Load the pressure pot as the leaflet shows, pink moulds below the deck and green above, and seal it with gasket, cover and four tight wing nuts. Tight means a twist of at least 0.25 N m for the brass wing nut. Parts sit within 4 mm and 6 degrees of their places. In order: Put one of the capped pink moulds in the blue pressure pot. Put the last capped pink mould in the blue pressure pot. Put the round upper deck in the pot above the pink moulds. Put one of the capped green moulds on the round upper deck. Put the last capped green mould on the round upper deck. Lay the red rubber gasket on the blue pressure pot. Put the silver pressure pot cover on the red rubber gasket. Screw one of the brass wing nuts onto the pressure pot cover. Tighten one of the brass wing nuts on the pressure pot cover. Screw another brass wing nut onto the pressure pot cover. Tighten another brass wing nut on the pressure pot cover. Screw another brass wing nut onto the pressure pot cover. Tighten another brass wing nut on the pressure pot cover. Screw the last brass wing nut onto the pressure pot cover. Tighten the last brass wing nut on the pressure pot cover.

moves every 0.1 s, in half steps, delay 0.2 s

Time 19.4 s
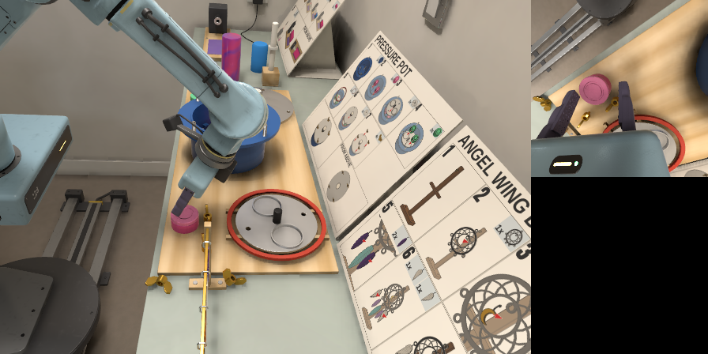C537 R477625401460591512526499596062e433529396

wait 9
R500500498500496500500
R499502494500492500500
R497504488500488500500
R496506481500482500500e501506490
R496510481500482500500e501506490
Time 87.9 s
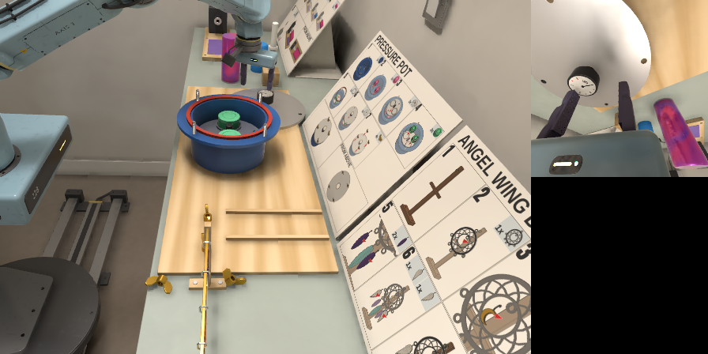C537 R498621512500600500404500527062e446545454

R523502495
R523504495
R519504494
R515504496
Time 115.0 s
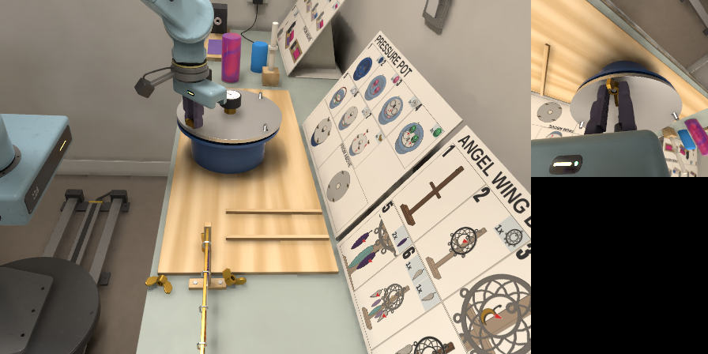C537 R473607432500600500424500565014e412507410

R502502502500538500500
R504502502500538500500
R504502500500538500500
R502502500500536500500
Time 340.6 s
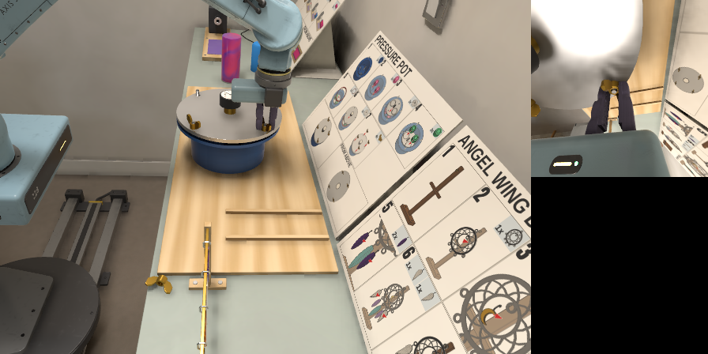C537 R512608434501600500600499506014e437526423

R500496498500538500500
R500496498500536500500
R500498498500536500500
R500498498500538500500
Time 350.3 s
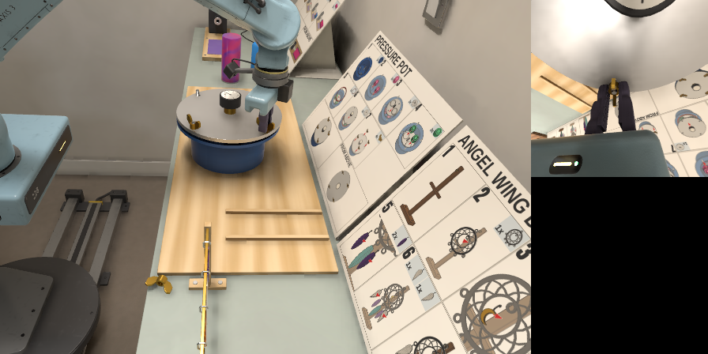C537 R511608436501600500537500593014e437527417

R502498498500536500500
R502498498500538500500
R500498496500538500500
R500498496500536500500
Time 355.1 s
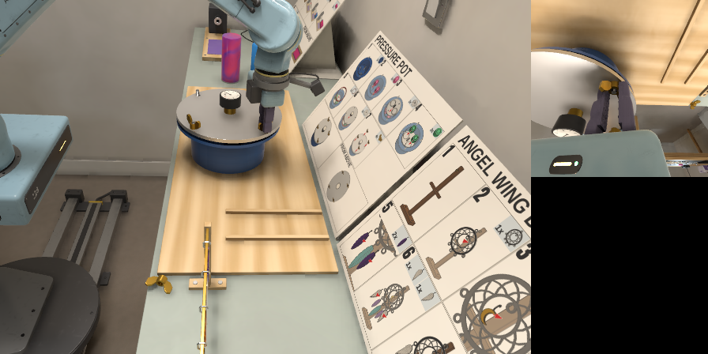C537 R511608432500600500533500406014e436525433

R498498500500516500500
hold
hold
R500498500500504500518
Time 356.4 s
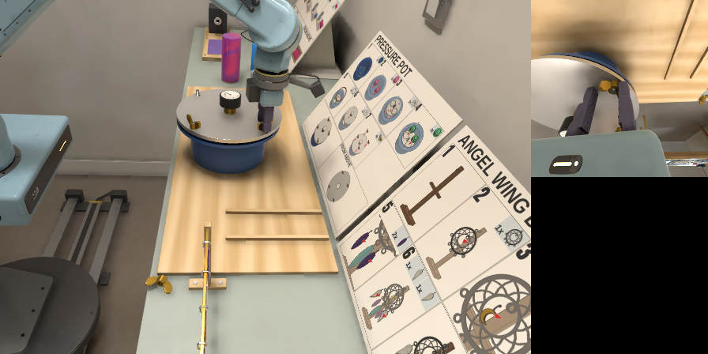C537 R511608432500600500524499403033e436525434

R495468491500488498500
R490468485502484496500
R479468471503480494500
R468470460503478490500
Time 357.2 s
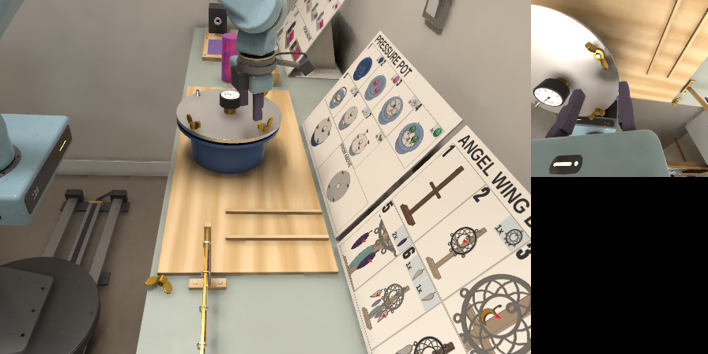C537 R504597423507600503548499412052e425514427

R447490434512468485500
R445490435514468487500
R447490438514468487500e452484440
R449492438513468489500e456490443
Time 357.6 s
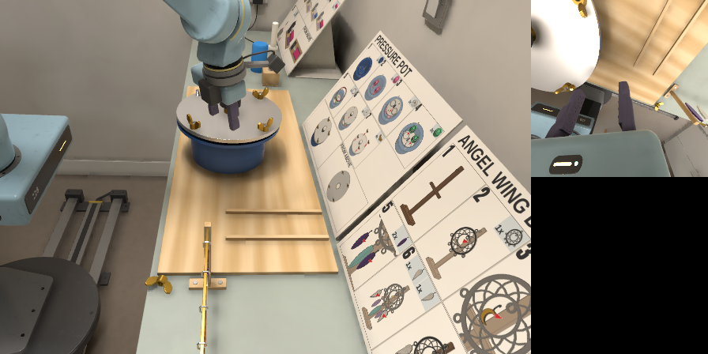C537 R493595409516598514567499426052e414507415

R451496436513470489500e464496446
R458504441515472490500
R465514438519474490500
R472522432519476490500
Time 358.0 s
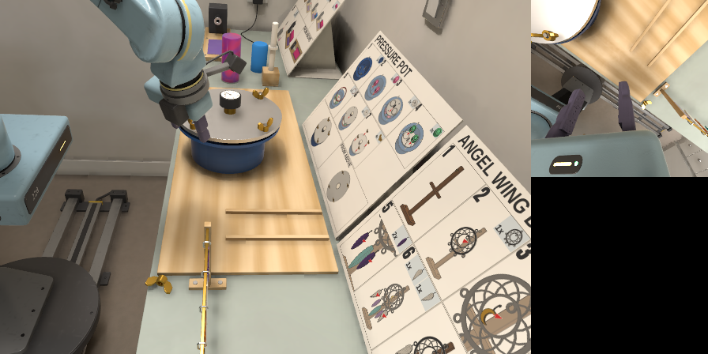C537 R482593395520594528582499443052e404505403

R480532429521476488500
R484538430523478489500
R486542428523478491500
R486540430521480492500
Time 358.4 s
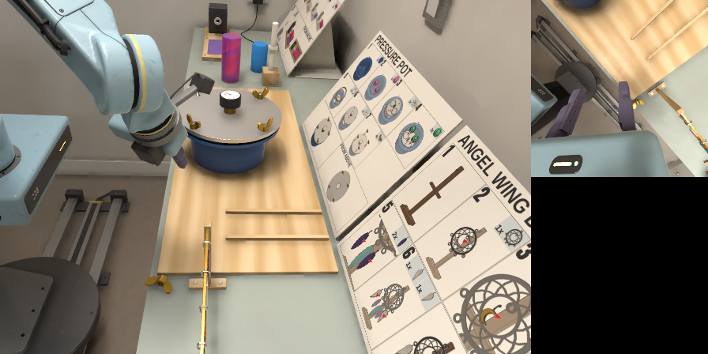C537 R476598381520587545592499460052e403510388

R487540436521482494500
R488542446519484494500
R495546457515488496500
R502546468512492497500
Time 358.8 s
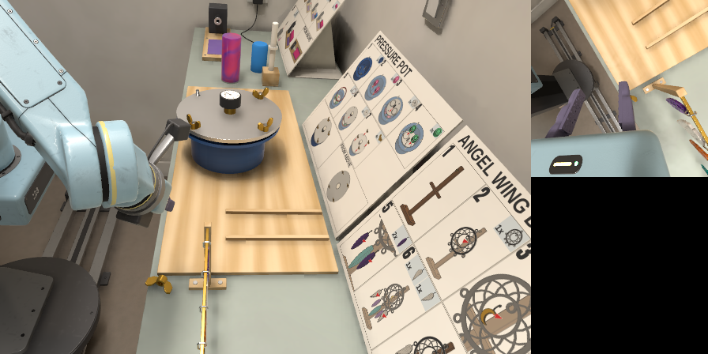C537 R473606366517577562597500474052e406522369

R509548477508496499500e511554459
R510550481506498499500
R510550487504500498500
R511548489504500498500
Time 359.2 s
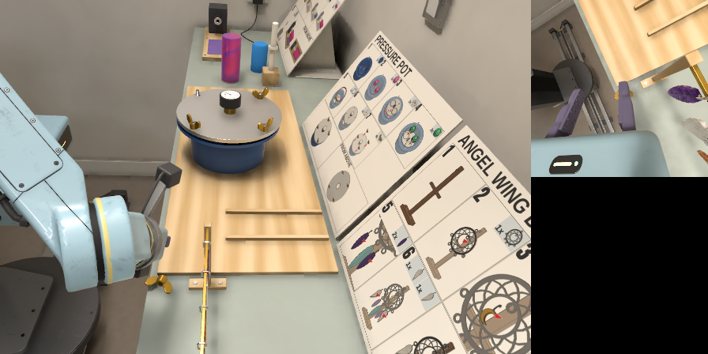C537 R473615359514571569598500480052e408535358

R511540491
R509532493502502500500
R504522496502502500500
R502514498
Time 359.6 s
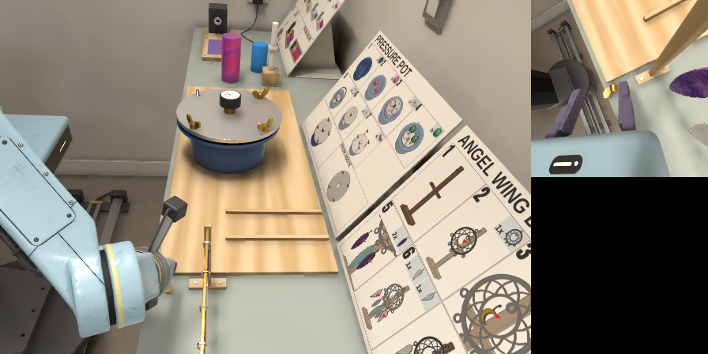C537 R476626356514568572598499481052e412544353

hold
hold
R500500500
hold
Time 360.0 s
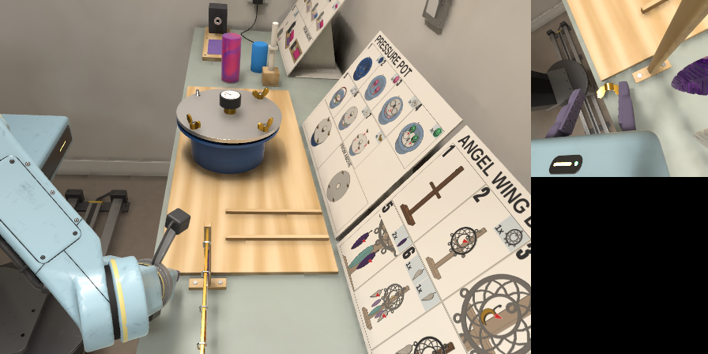C537 R476630355515567573598500480052e413547352

hold
R500502500
R500506500
R502510500
R502514500
R502516500
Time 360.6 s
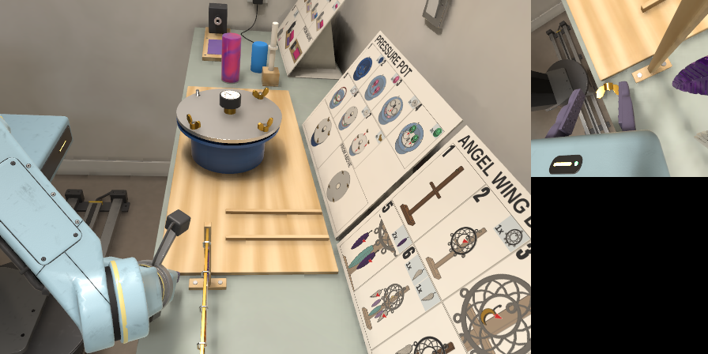C537 R476630355515567573598500480052e413547352

R502516500
R502516500
R500514500
R500512500
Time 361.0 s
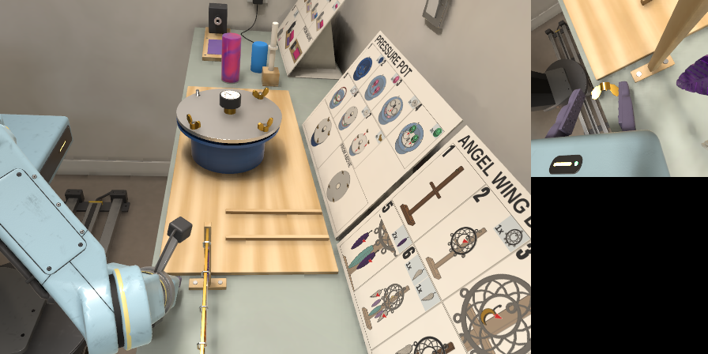C537 R477634355515567573598500480052e414550352

R500512500
R498510500
R498506500
R498502500
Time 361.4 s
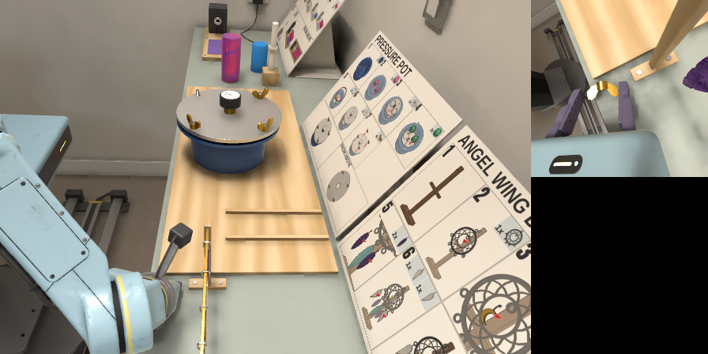C537 R477637355515567573598500480052e415551351

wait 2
R498502500
hold
R496504502
hold
R496506502
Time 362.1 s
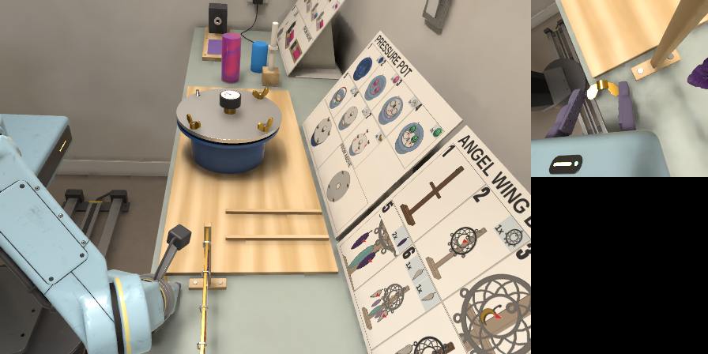C537 R476637355515567573598500480052e414552351

R496506502
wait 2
R496506502502498500460
R496506502502498500460
R496506502500500502460
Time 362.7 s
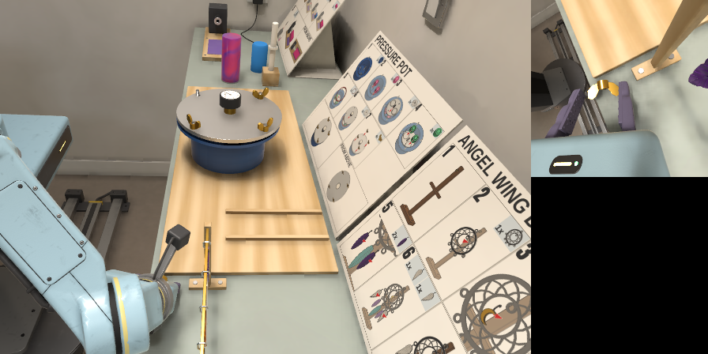C537 R476637355516567573598499480052e414552351

R496506502498500502460
R496506502500500502490
R498506500500500502490
R498506500500500502490
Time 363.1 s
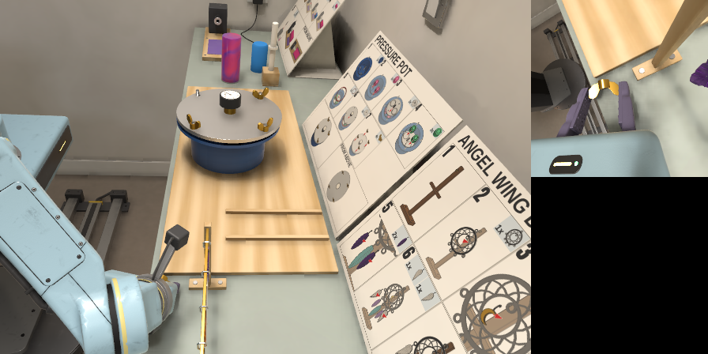C537 R476637355516567573598499480040e414552350

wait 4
R500504500
R500502500
R500498500
R500492500
R500484502
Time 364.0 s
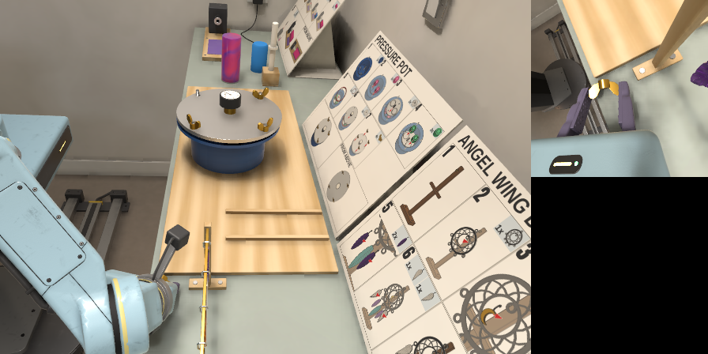C537 R476637355515567573598500480040e414552350

R500480504
R499480508
R497480510498500500500
R496482516496500500500
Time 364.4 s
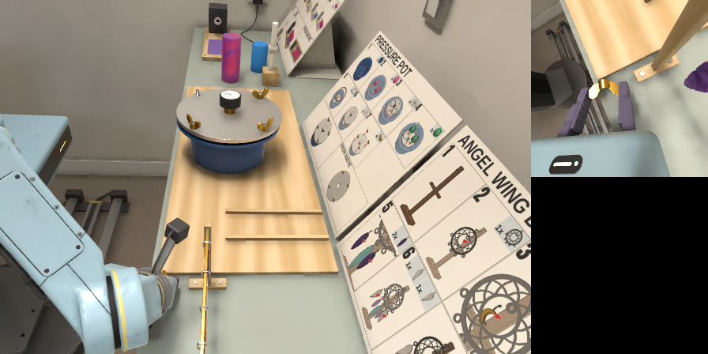C537 R476634356515567573598500480040e414550351

R497482522496500502500
R497484526
R497484526496500502500
R497488524
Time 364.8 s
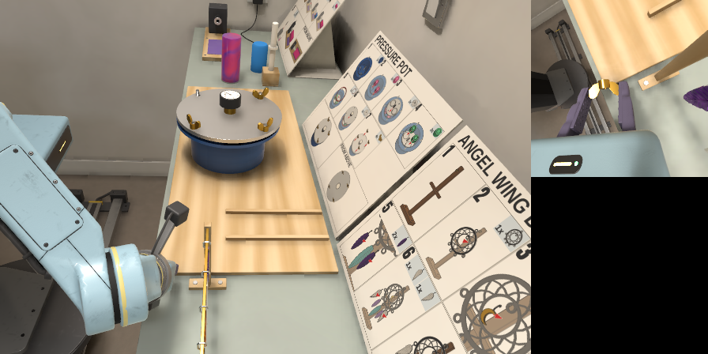C537 R475631359515568571598499480040e413544354

R498488520
R499492512498500500500
R499494508
hold
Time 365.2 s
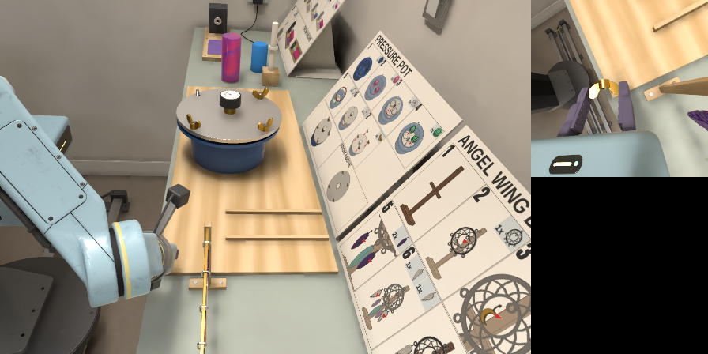C537 R474627365515570570598500480040e412539358

hold
hold
R500496502
R501490506496498502500
R501482512492498501500
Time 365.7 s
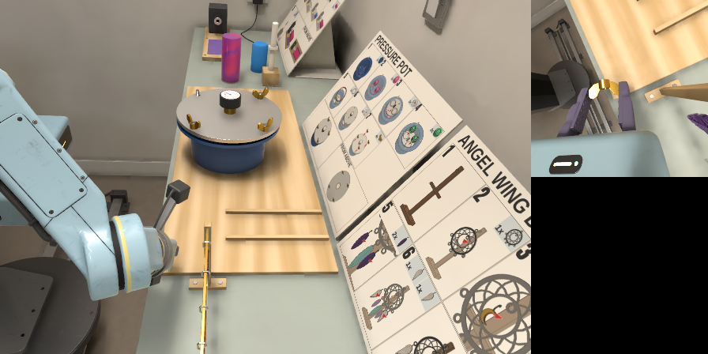C537 R474627365515571569598499480040e412538359

R500474516490498503500
R502462520488498503500e493460529
R503456527486498502500
R503454530485498504500
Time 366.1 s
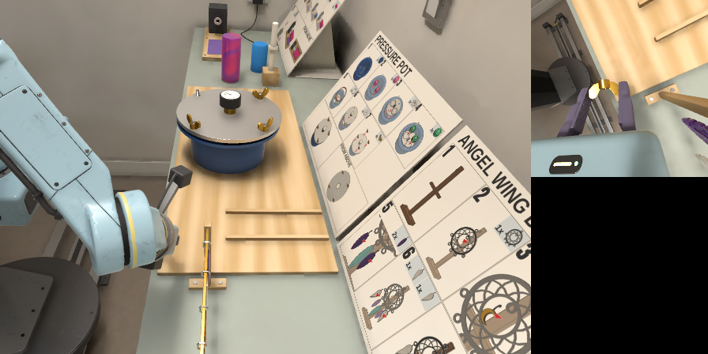C537 R474622368513575565598500481040e412533362

R504452533483498504500
R502452536481496504500
R499456542479494504500
R500464550477494503500
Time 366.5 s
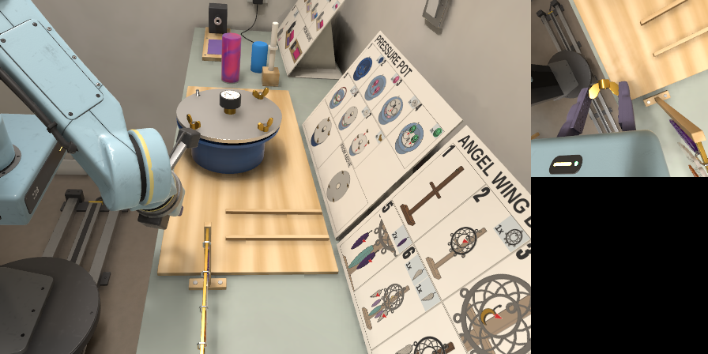C537 R475612375510583555599499483040e410523372

R502466557477494503500
R501468561477492503500
R503470565475490503500
R502470569475492503500
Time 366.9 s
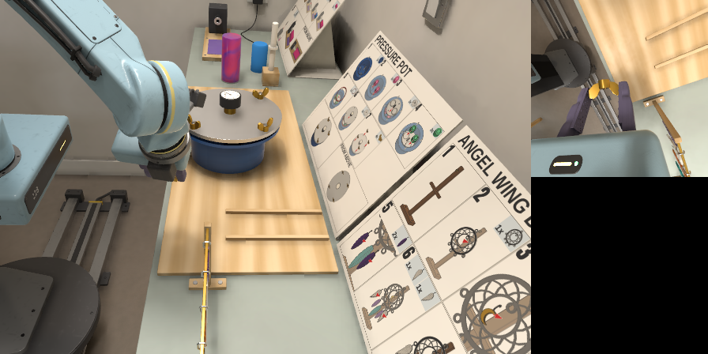C537 R475604386506591541599499488040e409513386

R500470570475492503500
R498472568473492503500
R500472566474492501500
R502474567474490501500
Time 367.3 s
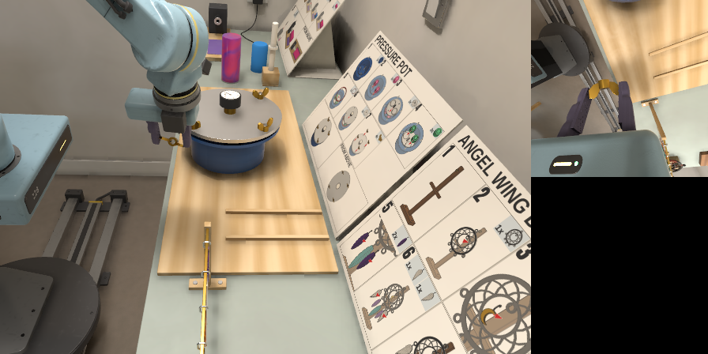C537 R475598401502597524600500495040e407506402

R504478569474490501500
R504486573472492501500
R504492573472492501500
R504494571470490499500e503500543
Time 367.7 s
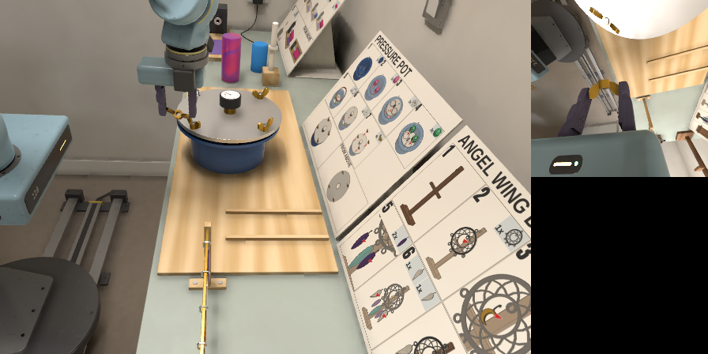C537 R475592416500600504600500502040e404502415

R504496571470490499500
R504498573470490499500
R505500575470490497500
R505500575470490497500
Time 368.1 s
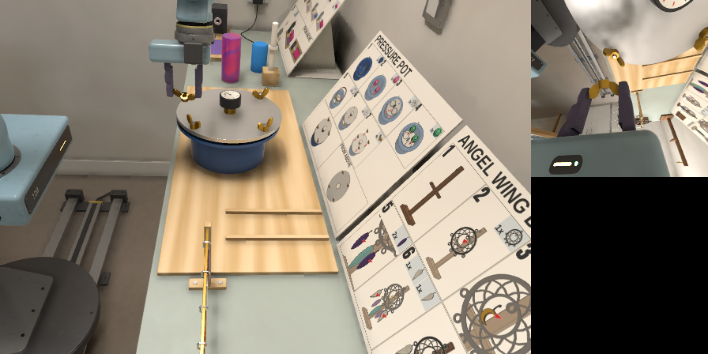C537 R476591431502598481600500509040e405502425

R504500573470492497500
R502502571470492497500
R502504569472490495500
R503508565474490495500
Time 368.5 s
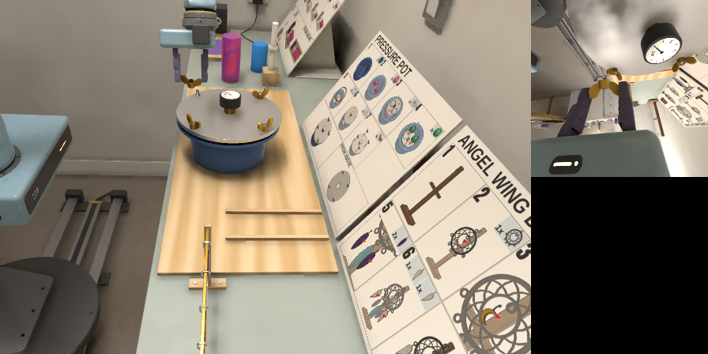C537 R476591448506591460599500516040e408504437

R501514559476492495500
R498518550480494496500
R497518540482494496500
R499518530486494496500
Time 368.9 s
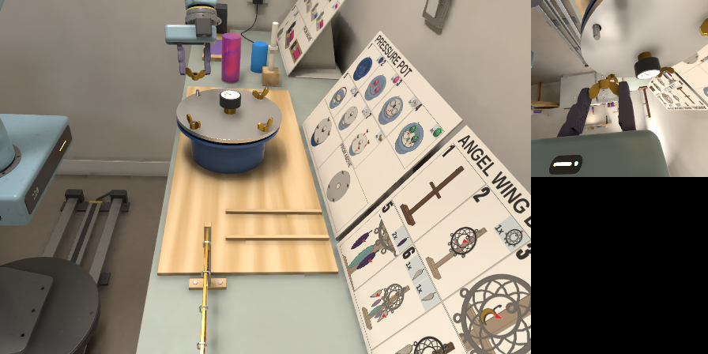C537 R477593461513582444597500522040e412508449

R499520524490496499500
R498522514494498499500
R499522508496498500500
R500518504
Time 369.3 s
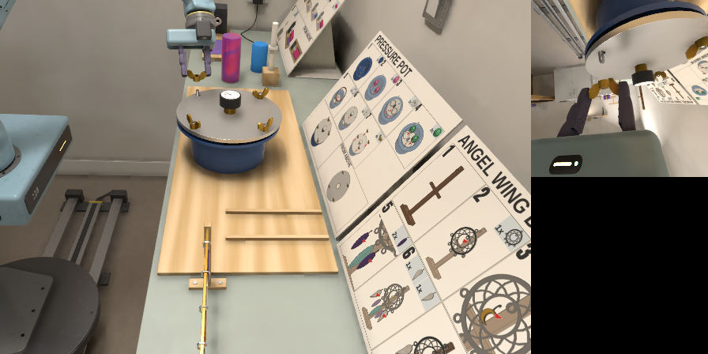C537 R476597467516577438597500525040e414512457

R500514502
R500508500
R500504500
R500502500
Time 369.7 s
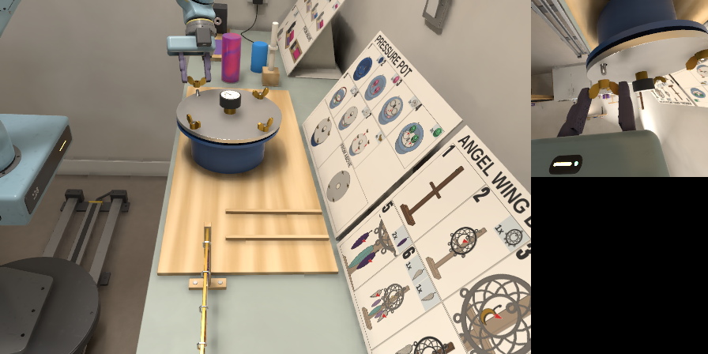C537 R476601468517575437597500526040e416514459

hold
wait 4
R502502500
hold
R502504500
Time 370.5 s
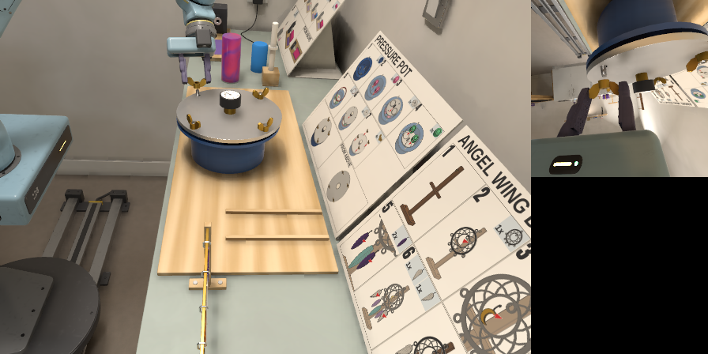C537 R476602468517576437597500526040e416515459

R500504500
R500506500
R500506498
R500506498
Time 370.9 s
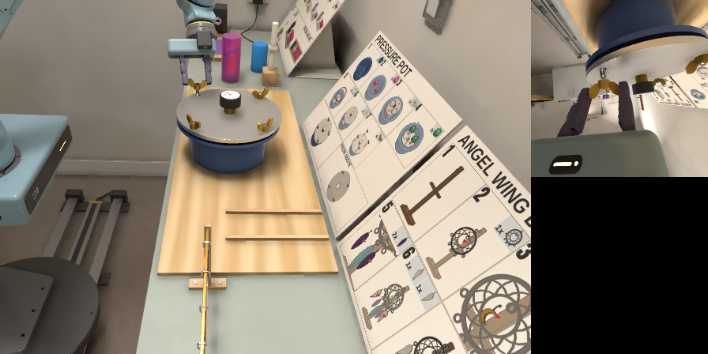C537 R476603468517576437597500526040e417515459

R500504500
R500504502
R500504502
hold
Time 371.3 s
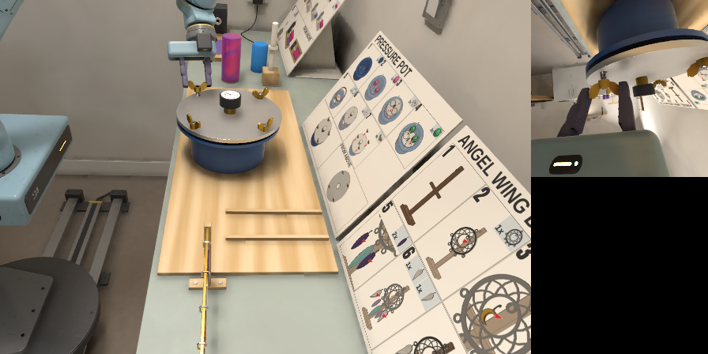C537 R476604468517576437597500526040e417515460

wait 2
R500502500
hold
R500504500
R500504500
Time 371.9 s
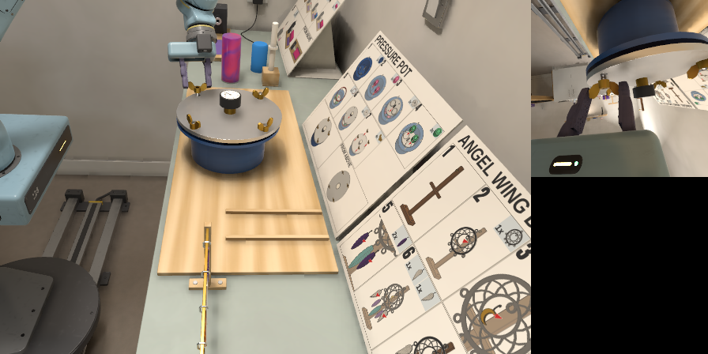C537 R476604468517576437597500526040e417516460

R500504500
hold
hold
R500502500500500500514
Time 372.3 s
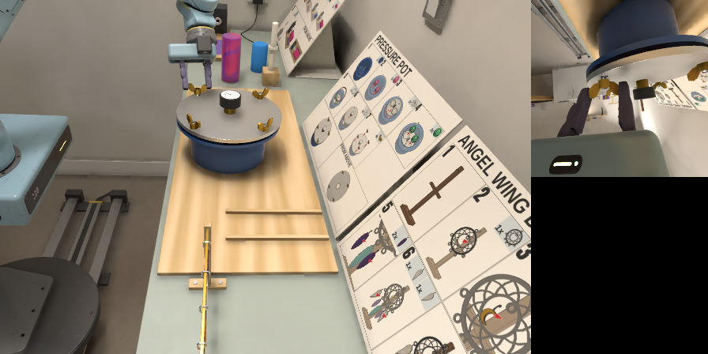C537 R476605468517576437597500526040e418516460

R500502500500500500511
hold
hold
hold
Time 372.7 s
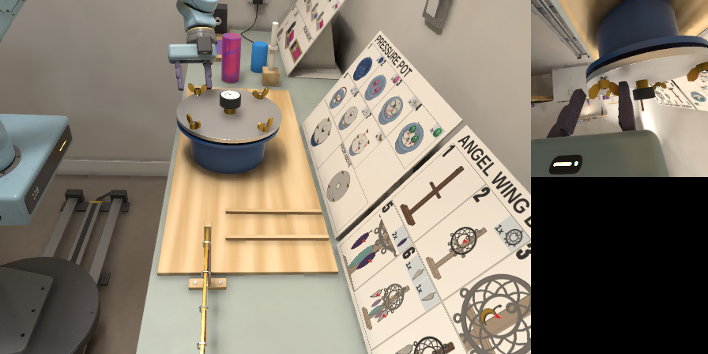C537 R477605468517575437596500526051e418516460

hold
R500500500
R502498500
R504496502
R504492502
R504482500
R502474498
R500470498502498500500
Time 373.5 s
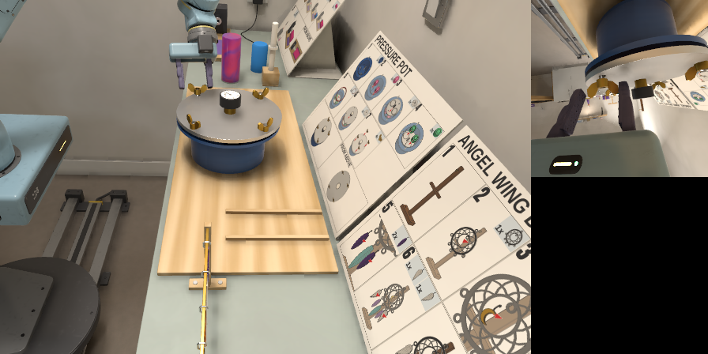C537 R477605468517576437597500526051e418516460

R500472500504496500500e490486481
R500480500508488503500
R500490500514480504500
R498496502517476506500
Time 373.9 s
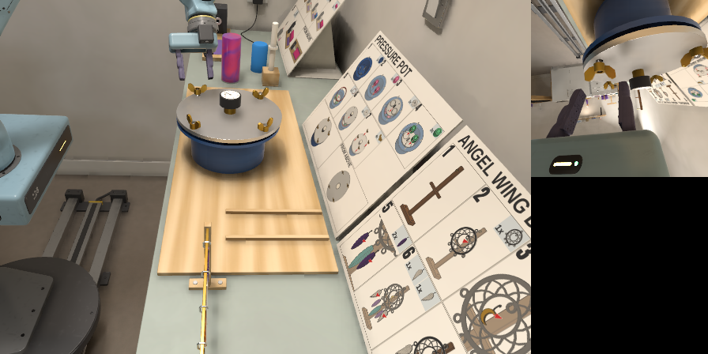C537 R477599468518576438596500527051e416514458

R498500502519474508500
R496504502521470510500
R496502502521470510500
R496502504519472512500
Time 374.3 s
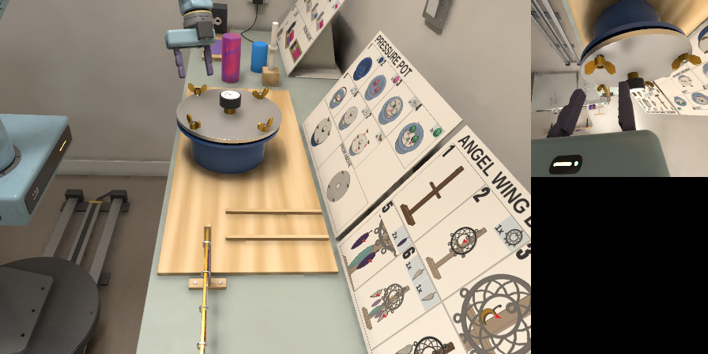C537 R477597469524584451590500544051e412509451

R496502504519472512500
R494502501519470514500
R494502501517470514500
R494502501516470516500
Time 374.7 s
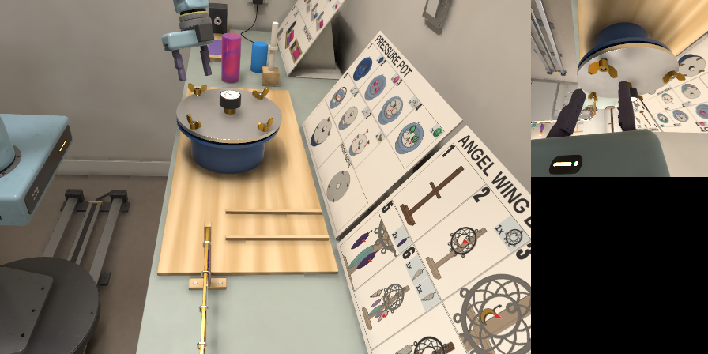C537 R476598469525592470578500562051e410506443

R494502501516470518500
R494502499514472518500
R494502501512472517500
R492502501512472517500
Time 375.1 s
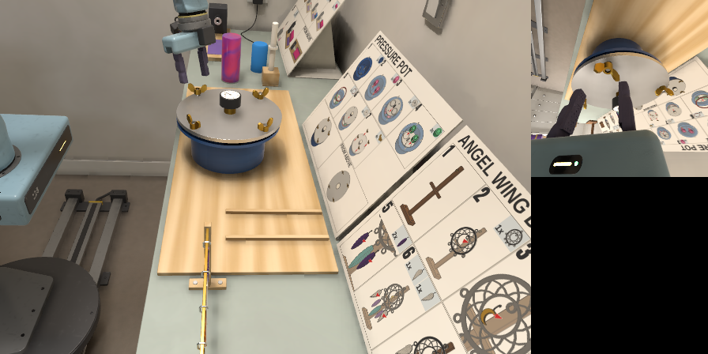C537 R475598469518597486562500578051e410505436

R492502499512472519500
R494504499508476517500
R496508500505482513500
R496512500503490506500
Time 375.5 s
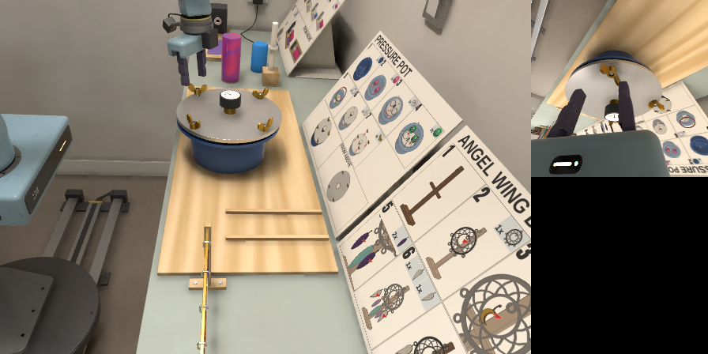C537 R473599469506600497544499590051e413506430

R498510498
R498506500
hold
hold
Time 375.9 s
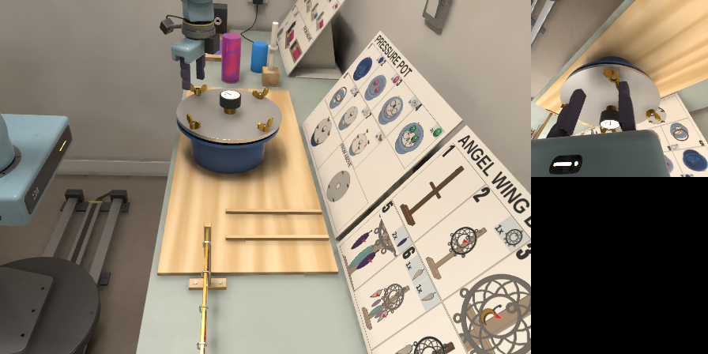C537 R472601469501600500536499593051e415508428

hold
R502500500500500500479
R502502500
R502506500
R500508500
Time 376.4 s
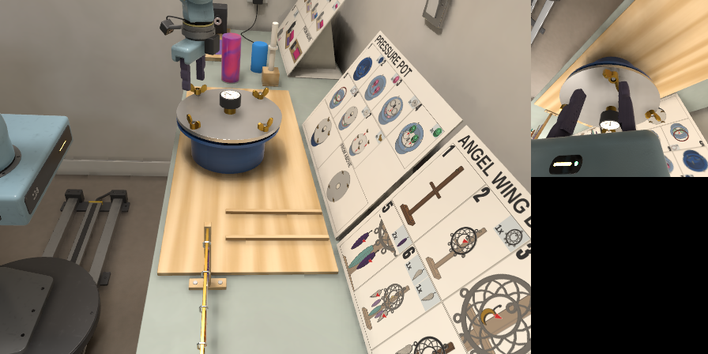C537 R472601469501600500536499593051e416508428

R500512500
R500516500
R502518500
R500518500
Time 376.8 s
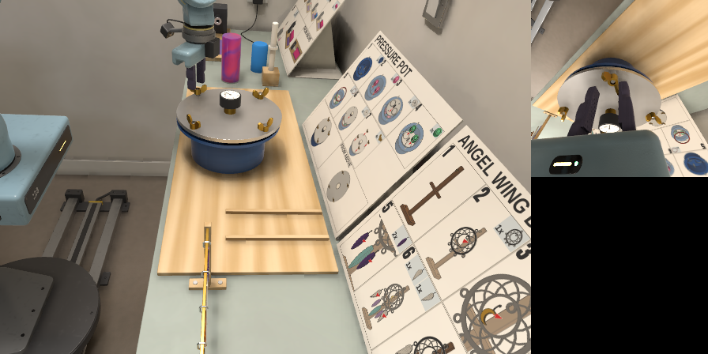C537 R472603469501600500536499593030e417508428

R498516498e511506493
R498510496
R500506496
R498502500
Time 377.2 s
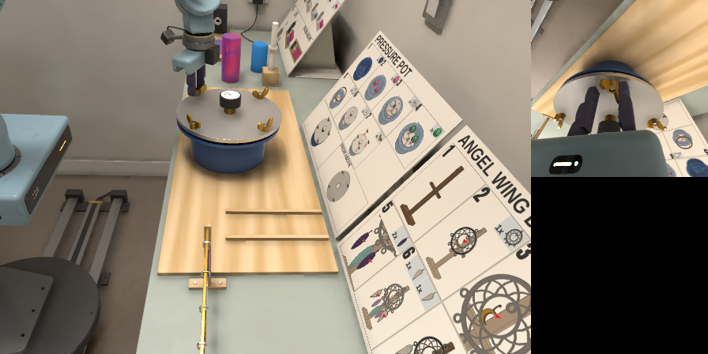C537 R472607469501600500536499593030e419510428

hold
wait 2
R500500500500500500470
hold
hold
